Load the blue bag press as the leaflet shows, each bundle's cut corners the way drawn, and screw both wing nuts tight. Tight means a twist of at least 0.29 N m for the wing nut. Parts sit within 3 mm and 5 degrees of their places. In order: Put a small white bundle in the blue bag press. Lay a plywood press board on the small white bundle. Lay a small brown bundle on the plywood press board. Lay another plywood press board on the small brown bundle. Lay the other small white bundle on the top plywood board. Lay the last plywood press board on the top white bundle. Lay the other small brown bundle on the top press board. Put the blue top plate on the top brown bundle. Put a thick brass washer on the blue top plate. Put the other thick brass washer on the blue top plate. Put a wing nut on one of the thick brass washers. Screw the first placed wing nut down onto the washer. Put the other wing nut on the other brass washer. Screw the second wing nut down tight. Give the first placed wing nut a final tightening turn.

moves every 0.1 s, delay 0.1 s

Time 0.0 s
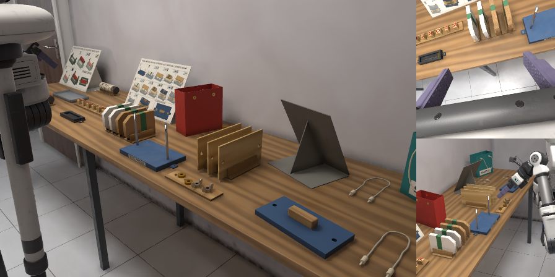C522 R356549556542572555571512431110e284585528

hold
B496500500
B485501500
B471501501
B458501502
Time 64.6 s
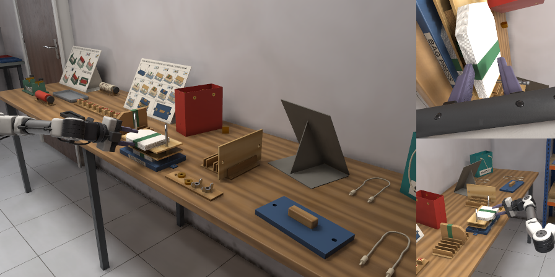C522 R432614534566538565528407526037e309598527

R510500509
R509500508
R506500506
R503500503
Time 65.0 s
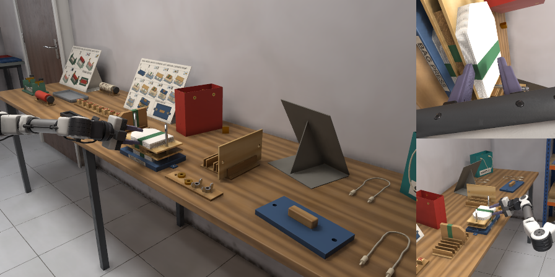C522 R436614537566538565528407526037e311597528

hold
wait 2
R499498497
R498495494498499499488
R500491489494497499500
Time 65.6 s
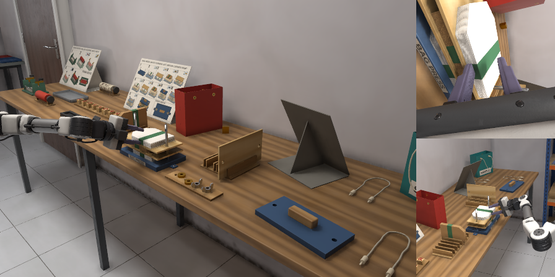C522 R436613537566538565528407526037e312597528

R506487483489495500500
R514483478482493500500e539492510
R521481474477491500500e552492510
R526480472475489500500
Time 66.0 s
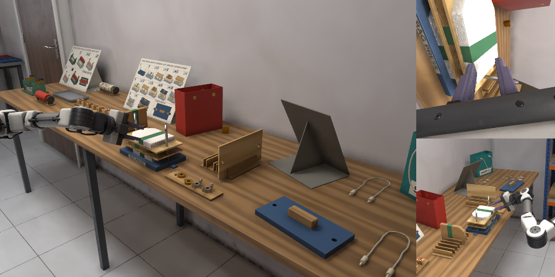C522 R440607529561550562524415546025e327595531

R529481471474488500500
R531484473475486498500
R533487477478484496500e558494493
R536491480481481494500e551483493
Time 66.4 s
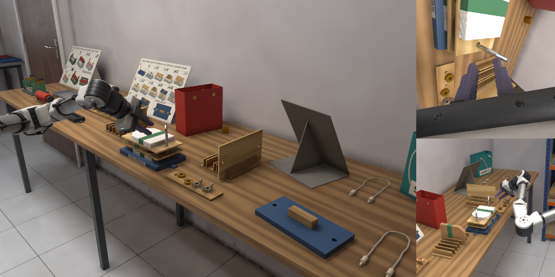C522 R453599517551570550509438578025e354594530

R538493482483478492500e546475492
R539495484484477491500e542475490
R539497485485477491500e540477487
R539497485486476491500e541483483
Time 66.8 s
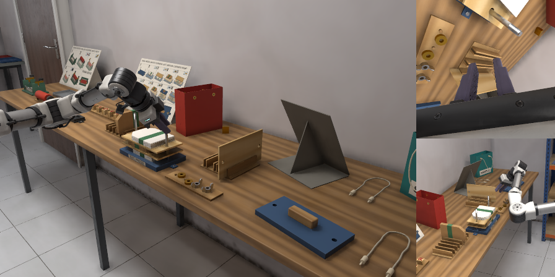C522 R469596510544577547476460588025e373584526

R540497483486477491500
R540498478487479490500
R540500475488481490500
R538501473490484491500e536501472
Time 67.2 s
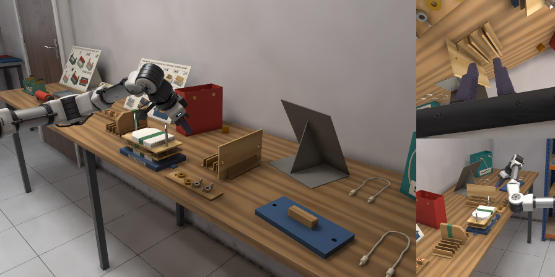C522 R486595502540580545444483581025e391583515

R533501473493488492500e529500475
R524500479496492493500e519501482
R515501486497495495500e511500489
R507501494e505500495
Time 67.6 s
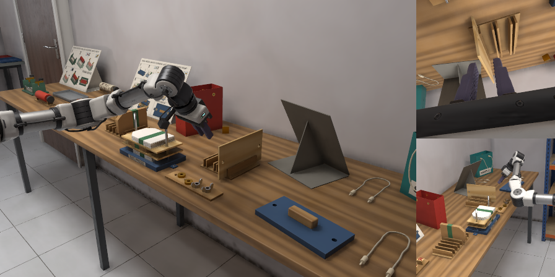C522 R499595492541580543430498571025e401582507

hold
R500500500
hold
R502500502
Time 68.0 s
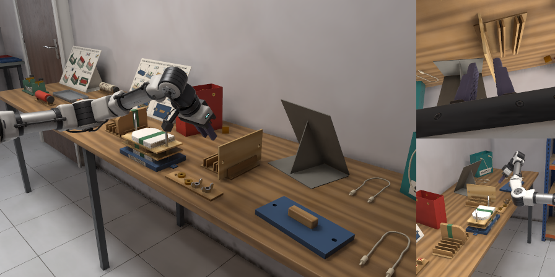C522 R500595491542580543429499571025e401583507

R513505513497500502500
R525511524495500505500
R527518525495501505500
R522522520
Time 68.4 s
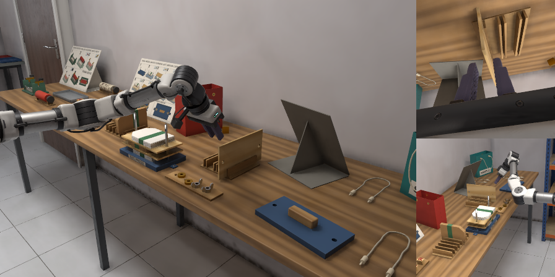C522 R508600499538584538429499571025e404582503

R513523513
R505523506501500499500
R499519500e496508504
R497513497501500499500
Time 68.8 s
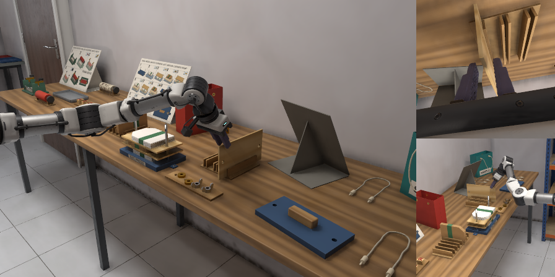C522 R511609502538584538430499571025e404585502

R497506497
hold
hold
R500500500500500500475
hold
